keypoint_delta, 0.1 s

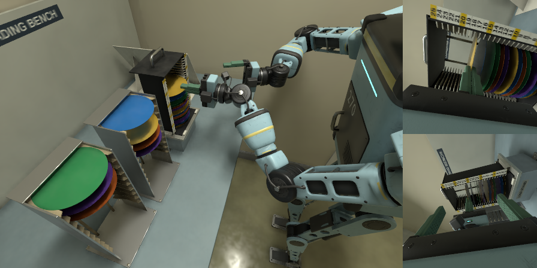R 77 434 695, -100 0 -6, 0 100 0, 110. L -81 415 622, -95 0 32, 0 100 0, 0. Base. Camera 694, -3 73 68, 100 4 0

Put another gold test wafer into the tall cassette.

R500500500 L497500500500500500500500500
